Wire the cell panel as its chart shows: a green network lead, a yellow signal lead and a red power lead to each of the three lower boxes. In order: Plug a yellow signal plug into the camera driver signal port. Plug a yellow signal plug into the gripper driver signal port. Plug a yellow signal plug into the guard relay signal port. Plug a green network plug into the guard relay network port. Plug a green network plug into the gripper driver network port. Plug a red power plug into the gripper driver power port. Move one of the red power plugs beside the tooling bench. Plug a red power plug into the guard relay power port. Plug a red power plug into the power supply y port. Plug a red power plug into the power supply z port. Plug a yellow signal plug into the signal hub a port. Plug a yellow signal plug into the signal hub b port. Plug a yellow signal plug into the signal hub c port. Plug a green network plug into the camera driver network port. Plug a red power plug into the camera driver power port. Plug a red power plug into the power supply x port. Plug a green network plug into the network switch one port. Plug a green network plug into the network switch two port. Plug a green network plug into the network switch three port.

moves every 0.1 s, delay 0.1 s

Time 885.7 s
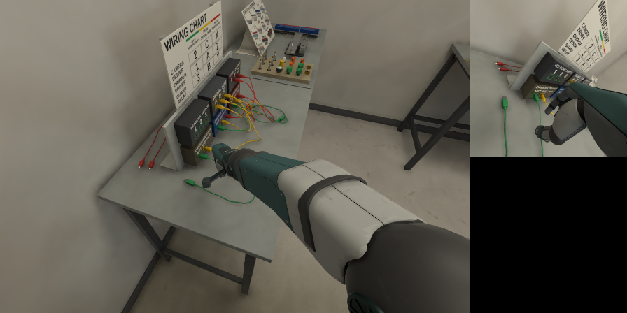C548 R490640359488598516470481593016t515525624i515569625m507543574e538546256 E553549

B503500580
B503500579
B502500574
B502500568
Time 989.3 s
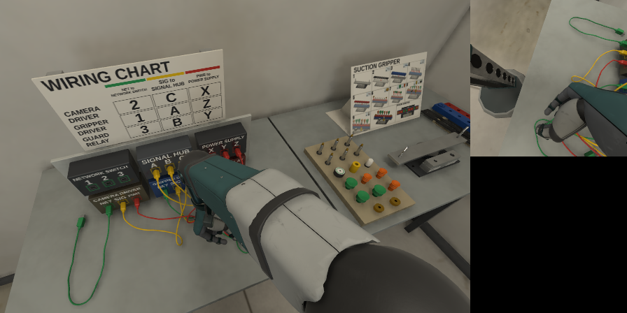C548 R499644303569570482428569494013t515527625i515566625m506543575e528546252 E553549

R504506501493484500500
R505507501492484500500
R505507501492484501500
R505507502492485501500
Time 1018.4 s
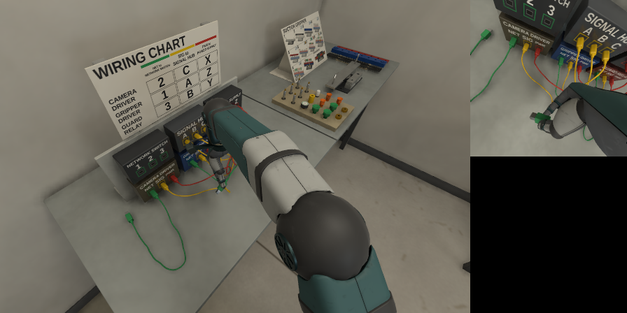C548 R493641345523580445469560574002t515536624i516559625m507545563e528564274 E553549

R503500505500498500500 B486500492
R503499505 B486500492
R502500505500499500500 B487500492
R503500505500498500500 B487500493
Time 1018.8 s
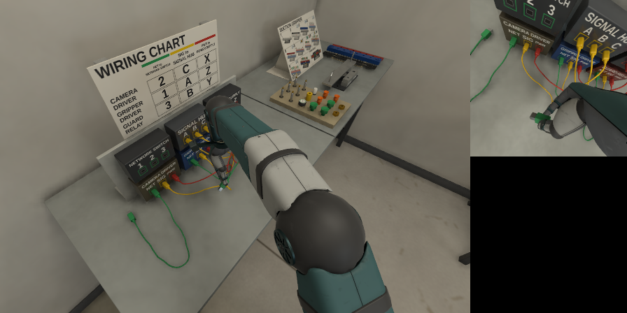C548 R494641348524580445468560573002t515536624i516559625m507545563e528565276 E553549

R503500505 B487500493
R502500504500499500500 B487500493
R502500504500499500500 B488500493
R502500505500498500500 B489500493
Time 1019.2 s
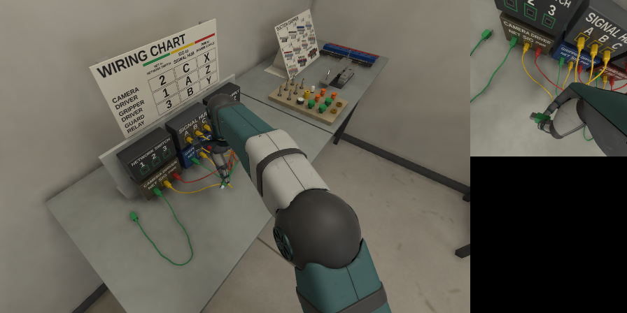C548 R495641350526580446466560572002t515536624i516559625m507545563e528567277 E553549

R502500505 B489500494
R502500504500499500500 B489500494
R501499503500499500500 B489500494
R502499503500498500500 B490500494
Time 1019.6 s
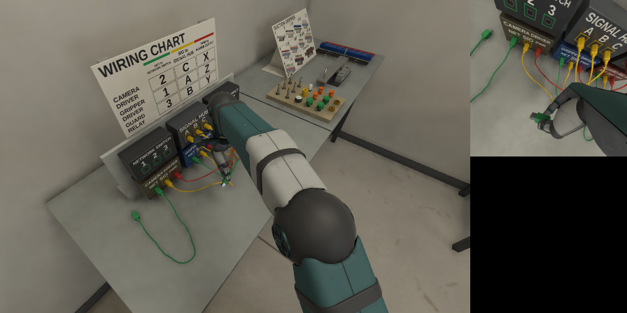C548 R496641352527580446465560572002t515536624i516559625m507545563e528569279 E553549

R502500504 B490500495
R501500504 B491500495
R501500503500499500500 B491500495
R502499503 B491500495
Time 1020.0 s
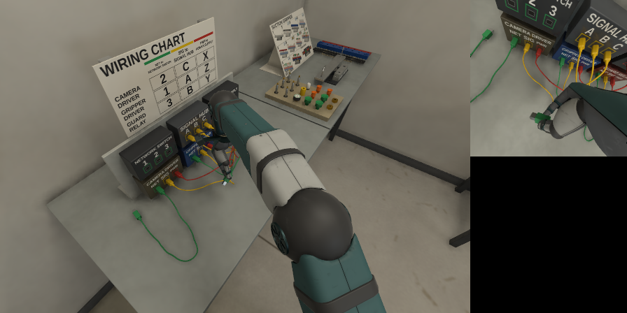C548 R497641353528580446463560571002t515536624i516559625m507545563e528571280 E553549

R502500503500499500500 B492500495
R501500503500499500500 B492500496
R501500503500499500500 B493500496
R500500502500499500500 B493500496
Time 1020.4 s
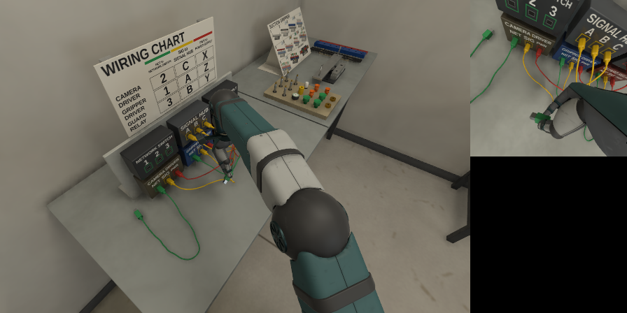C548 R497641355529580447462560570002t515536624i516559625m507545563e528572281 E553549

R501500502 B494500496
R501500503500499500500 B494500497
B494500497
R500499501 B495500497
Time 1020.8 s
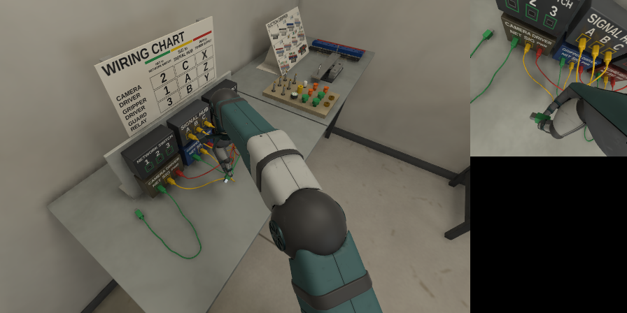C548 R498641356529580447461560570002t515536624i516559625m507545563e528574282 E553549

R500499501501499500500 B495500497
R501500502 B496500498
B496500498
R500500501 B497500499
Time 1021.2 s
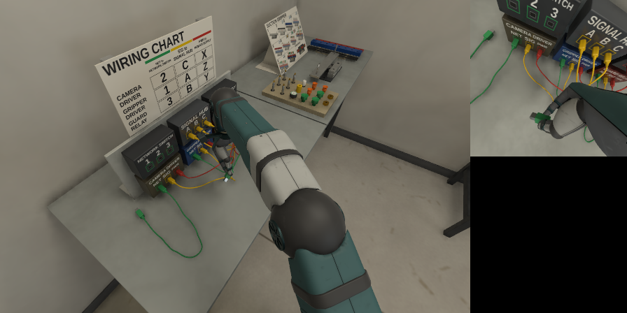C548 R498641356530580448460560570002t515536624i516559625m507545563e528574282 E553549

B497500499
R500500501500499500500
B498500499
hold
